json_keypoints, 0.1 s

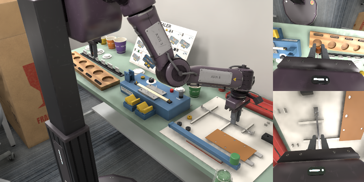R 444 -428 30, 0 0 -100, -100 5 0, 16. L 248 294 191, 0 0 -100, 5 100 0, 17. Base. Camera -479 -870 779, 56 65 -52, 73 -68 -6
{"right": {"points": [443.3, -428.2, 149.5, 461.8, -429.4, 29.6, 425.5, -427.5, 29.5]}, "left": {"points": [248.7, 294.5, 310.7, 249.2, 312.4, 190.6, 247.2, 275.8, 190.7]}, "base": [0.0, 0.0, 0.000]}

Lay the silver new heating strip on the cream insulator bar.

{"right": {"points": [442.9, -429.1, 144.0, 461.4, -430.3, 24.1, 425.1, -428.4, 24.0]}, "left": {"points": [248.7, 294.8, 310.6, 248.8, 304.2, 190.6, 247.7, 284.2, 190.7]}}
